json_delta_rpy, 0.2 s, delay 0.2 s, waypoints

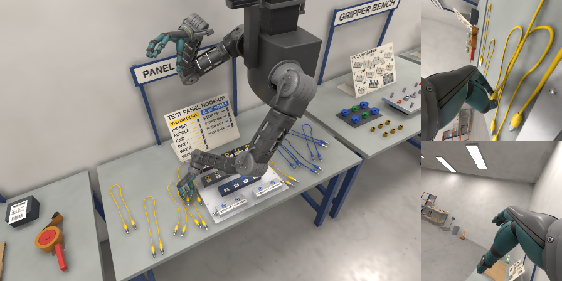R 439 58 737, 47 60 -65, 63 28 72, 96, tips 15 -12 123, 21 106 124, 4 106 125, -13 107 122. L 489 137 43, 4 65 -76, -100 7 0, 2, tips 15 -35 123, 16 -59 125, 7 -45 63, -10 -43 56. Base. Camera 481 895 1109, -14 -72 -68, -96 27 -9

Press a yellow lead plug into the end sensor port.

{"right": {"position": {"x": 0.0, "y": 0.2, "z": 0.0}, "rotation": {"roll": -0.2, "pitch": 0.4, "yaw": 0.0}}, "left": {"position": {"x": -3.8, "y": -50.8, "z": 50.0}, "rotation": {"roll": -14.3, "pitch": 1.1, "yaw": -7.4}, "grip": 0.00, "thumb": {"thumb_x": 1.9, "thumb_y": -14.5, "thumb_z": -4.7}, "index": {"index_x": 2.3, "index_y": 14.8, "index_z": -5.2}, "middle": {"middle_x": -0.1, "middle_y": 0.5, "middle_z": 0.8}, "ring": {"ring_x": 0.0, "ring_y": 0.0, "ring_z": -0.1}}, "base": {"forward": 0.1, "left": 0.0, "turn_left": 0.0}}
